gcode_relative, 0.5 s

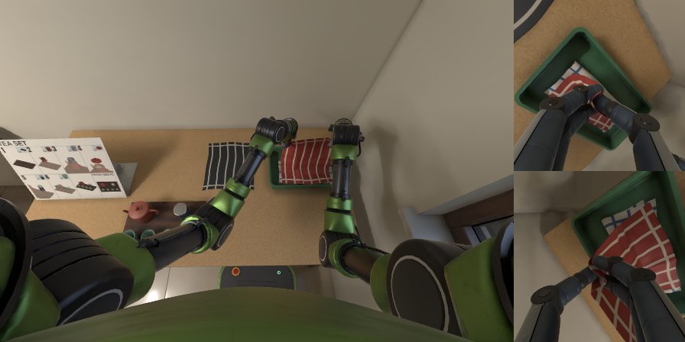R 631 -314 959, 27 -9 -96, -89 35 -28, 0, tips 0 -8 144, 12 1 146, -12 0 145. L 632 -121 959, 27 -17 -95, 64 -70 31, 0, tips 0 0 143, 12 -4 146, -12 -1 147. Base. Camera 100 0 1655, 48 1 -88, 2 -100 0

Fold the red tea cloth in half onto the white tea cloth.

T1 G91 G1 X20.4 Y0.0 Z-27.7 A-0.4 B1.5 C0.0 S0.0
T2 G91 G1 X18.8 Y-0.5 Z-27.5 A0.0 B1.6 C1.1 S0.0
